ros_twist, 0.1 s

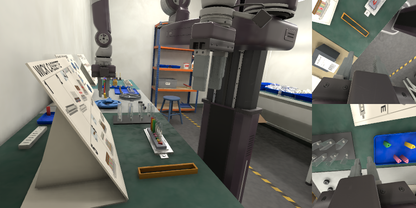R 321 -303 118, 0 1 -100, 96 -28 -1, 17. L 267 191 232, 0 0 -100, -100 -8 0, 50. Base. Camera 607 459 284, -58 -78 -24, -81 58 6

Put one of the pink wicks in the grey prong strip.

right_twist: {linear: {x: 0.151, y: -0.143, z: -0.040}, angular: {x: 0.02, y: -0.07, z: 0.09}}
right_gripper: {position: 0.017}
left_twist: {linear: {x: 0.000, y: 0.000, z: 0.000}, angular: {x: 0.00, y: 0.00, z: 0.00}}
left_gripper: {position: 0.050}
cmd_vel: {linear: {x: 0.000, y: 0.000}, angular: {z: 0.00}}
